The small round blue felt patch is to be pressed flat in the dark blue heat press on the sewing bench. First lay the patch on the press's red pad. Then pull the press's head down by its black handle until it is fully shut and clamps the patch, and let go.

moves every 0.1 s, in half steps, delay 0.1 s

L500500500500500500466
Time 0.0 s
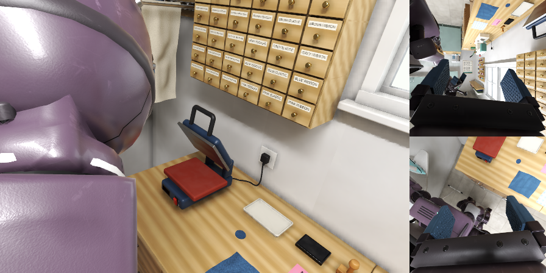C528 R466532345503580560597512478094e487543249 L400546429565561454566486574094e325587476

L511510497503504500500
L530524495508510500500
L548538491516516498500
L562548488518520498500
L563550486520520497500e481450476
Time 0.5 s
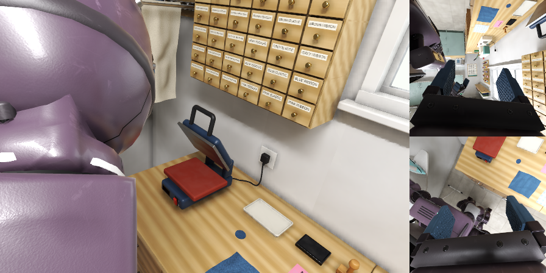C528 R466532346503580560597512478094e487543249 L408552428561564453572480567068e325585475

L552542492517516497500e491458483
L541534495513514498500e520488508
L538530495510514498500e547514529
L538532495510512498500
L551542493516516498500
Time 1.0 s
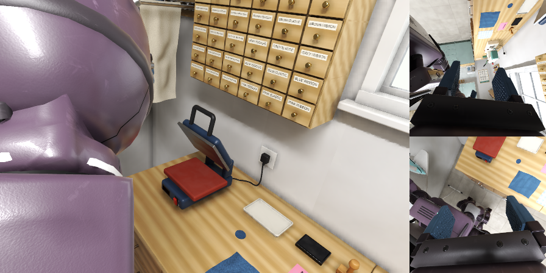C528 R466532346503580560597512478094e487543249 L420563425555569453580471552060e327578474

L569554486521522498500
L583564483525528497500
L587570484527528498500
L586572486527528498500
L587570484527528498500e605526507
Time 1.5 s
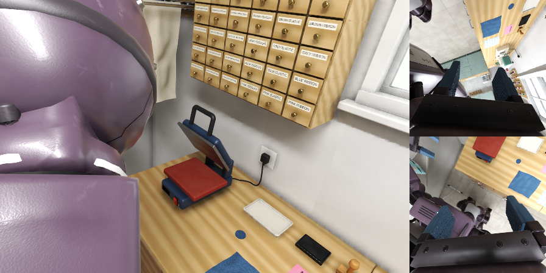C528 R466532346503580560597512478094e487543249 L439578421546578457589461526060e355587484

L586570486527528498500
L586572486525528497500
L587574487525528497500
L589574488527528498500
L586574489527528498500
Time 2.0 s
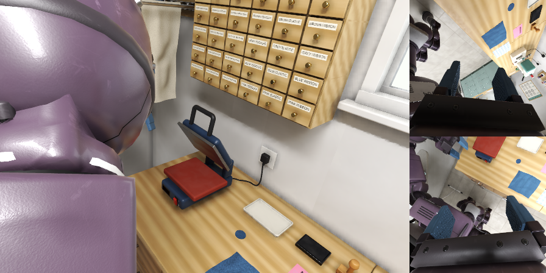C528 R466532346503580560597512478094e487543249 L462597416538586465590457492060e383595483

L585574487525528497500
L586574489525528497500
L586576489527528498500
L586576489527528498500
L585574490525528497500e564516465
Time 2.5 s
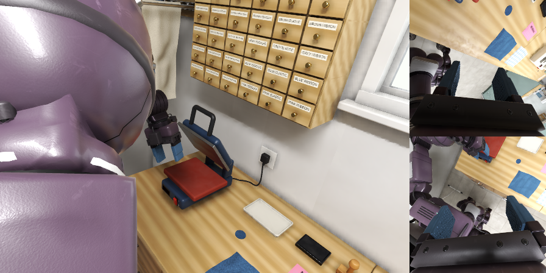C528 R466532346503580560597512478094e487543249 L485617412532592477582461459060e405603476

L585574490525526497500
L585576490525526497500
L586578491525528497500
L585576493525528497500
L585576493525526497500
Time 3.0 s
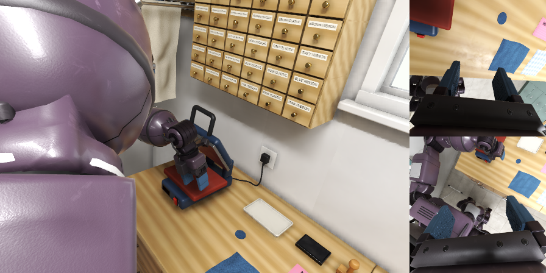C528 R466532345503580560597512478094e487543249 L507637408530595491567472431060e422607465

L585574490524526495500
L588576490525526497500
L586576491525526497500
L583574491523526497500
L579570493523526497500
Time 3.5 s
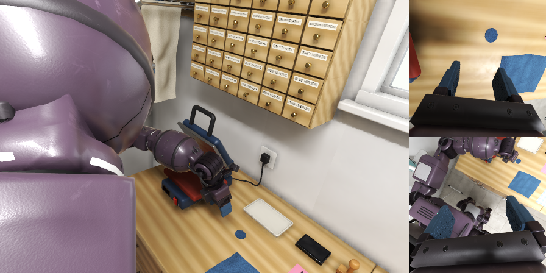C528 R466532345503580560597512478094e487543249 L529657404532595505547489412060e438612448

L566558495520522497500
L551542496514514497500
L530522501507508498500
hold
L501502504
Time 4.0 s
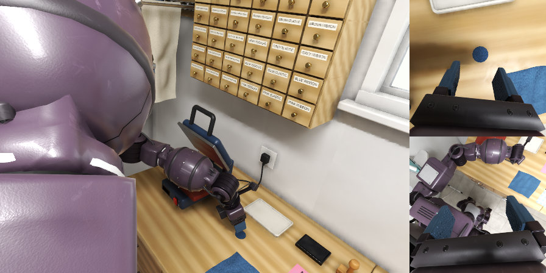C528 R466532345503580560597512478094e487543249 L542669402535593512533500406060e447616433

hold
hold
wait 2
L500500503
hold
hold
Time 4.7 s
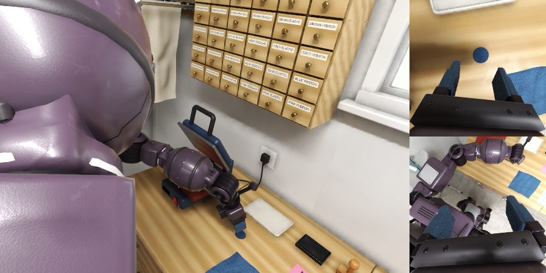C528 R466532345503580560597512478094e487543249 L542669402535593512533500406060e447616433

L503502500
L514514503
L527528504
L537542505
L543544505501500499500
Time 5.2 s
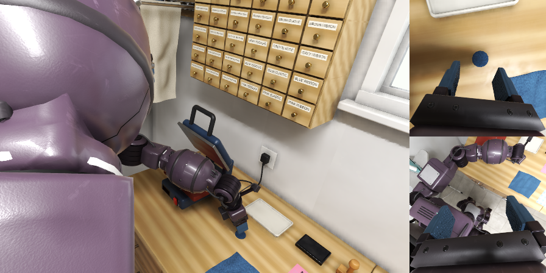C528 R466532345503580560597512478094e487543249 L545672403535593512533500406060e448618429

L533542504
L520536502
L509530503
L504522501
L501512501
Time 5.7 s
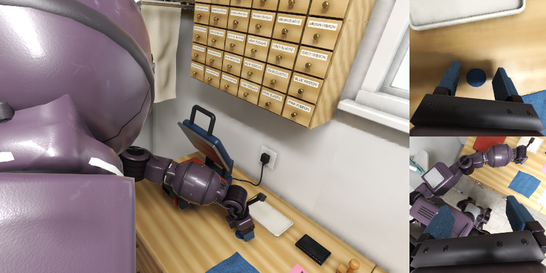C528 R466532345503580560597512478094e487543249 L552682403535593512533500406060e452622416

hold
L500504500500500500475
hold
hold
hold
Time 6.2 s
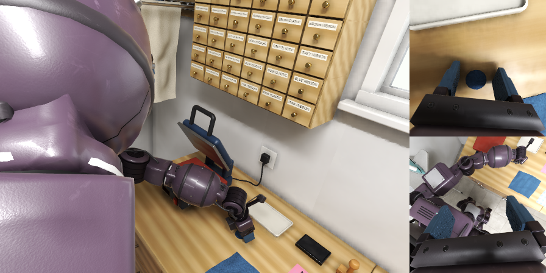C528 R466532346503580560597512478094e487543249 L552683403536593512533500406060e452623415

hold
hold
L499492501
L499472501501500501495
L490448502
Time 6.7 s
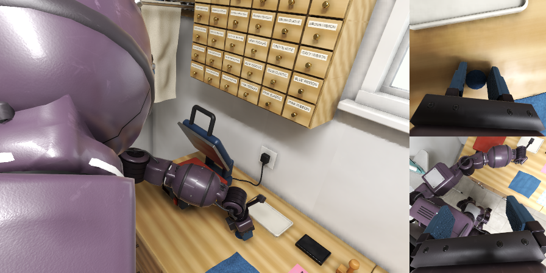C528 R466532345503580560597512478094e487543249 L552683403535593512533500406039e452623416

L473436502
L463442506
L469458506
L482476502
L492488500
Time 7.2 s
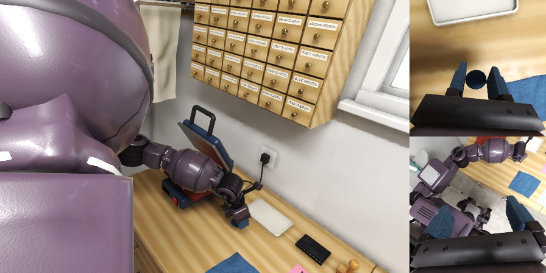C528 R466532346503580560597512478094e487543249 L546670405536593513533500406039e449616429

hold
hold
hold
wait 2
L501500499
hold
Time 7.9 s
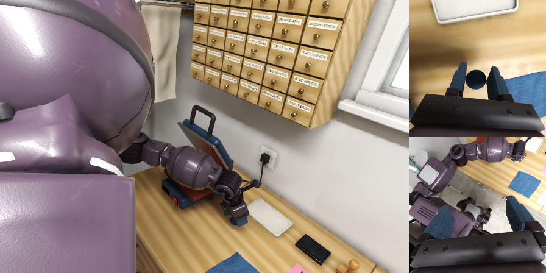C528 R466532346503580560597512478094e487543249 L545668405535593513533500406039e448615431

hold
hold
L485488507500498497500
L465472516501496496500
L443456531503496494500
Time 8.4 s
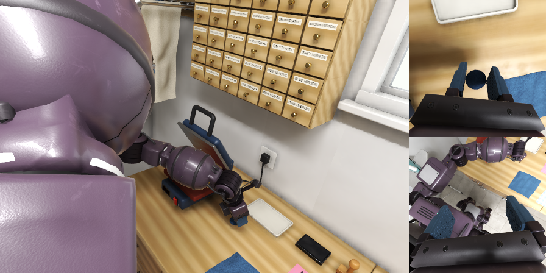C528 R466532345503580560597512478094e487543249 L544667405536593513533500406039e447614432

L430448538503496494500e448480586
L423452551501494496500
L421464562501492496500
L422478572500492497500
L424490579501494499500
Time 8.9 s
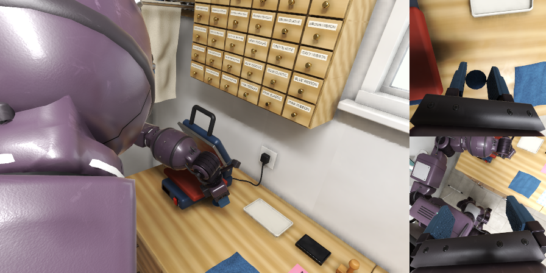C528 R466532345503580560597512478094e487543249 L527655416540590517538500408039e433609454

L428498583500494500500
L429504588500494500500
L429504588500494500500
L434506586500496500500
L449510582500496500500
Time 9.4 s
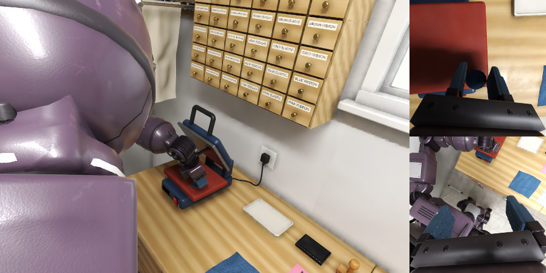C528 R466532346503580560597512478094e487543249 L510654436541589519543500410039e413607471

L467518574500496500500
L497524555
L518528536
L519526518
L507522507
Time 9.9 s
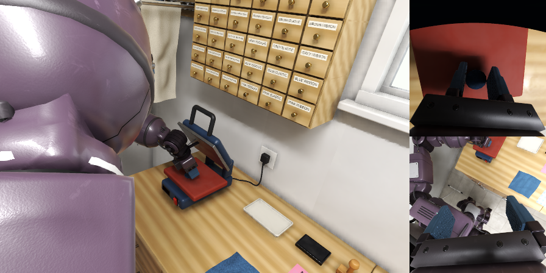C528 R466532346503580560597512478094e487543249 L503659455540589520545500411039e403609477

L501512501
hold
hold
L500506500
L500506500501500501518
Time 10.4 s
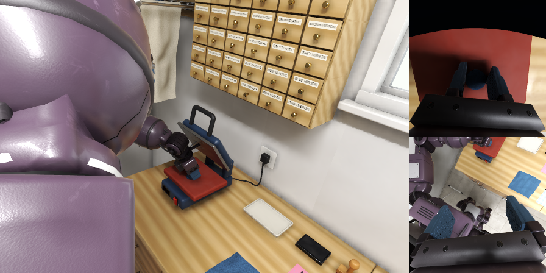C528 R466532345503580560597512478094e487543249 L504662456541589520545499411039e403610476

hold
hold
hold
hold
L501506496500500500500
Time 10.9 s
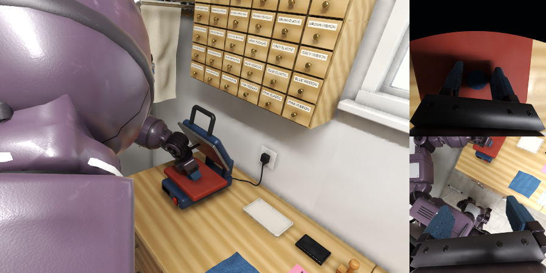C528 R466532346503580560597512478094e487543249 L504661456541589521545500411056e403610476

L500504494
L490488485500498500500
L477468475499494499500
L464446468494484497500
L456440465489474495500
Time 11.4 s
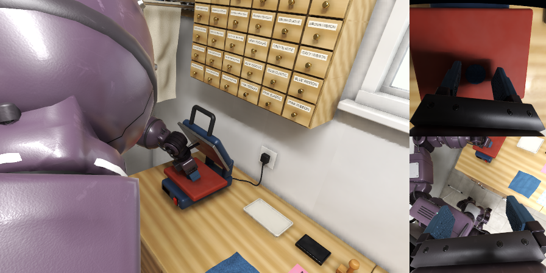C528 R467532346503580560597512478094e487543249 L501659454541589521547499412057e402609477

L457444464487466493500
L458448468487464493500
L464444471486464492500
L468440475484464493500
L476436479484464493500
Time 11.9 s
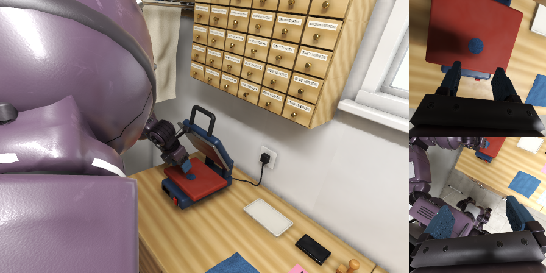C528 R466532346503580560597512478094e487543249 L490643446540589522569487429057e396603479

L481436485487464493500
L487434490487464493500
L493430493486466495500
L497428497486466495500
L500428500487464493500
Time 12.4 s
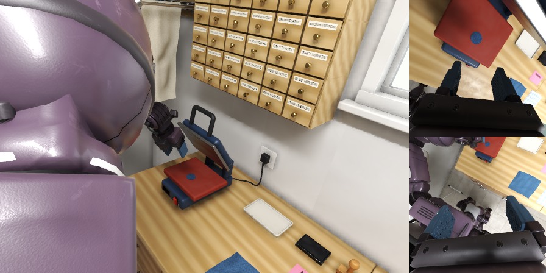C528 R466532346503580560597512478094e487543249 L486626442537590523587475458057e396596479

L501428501487464493500
L503426503486464492500
L503426503487464493500
L503428503487466493500
L507430504487466493500
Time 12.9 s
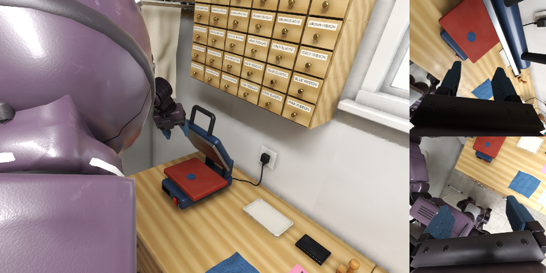C528 R466532345503580560597512478094e487543249 L486608443535590524594467488057e399588477

L511434508487464493500
L517442514487464493500e514460486
L523448519487464493500e508450483
L535458530487464493500e514460483
L545468537487466493500
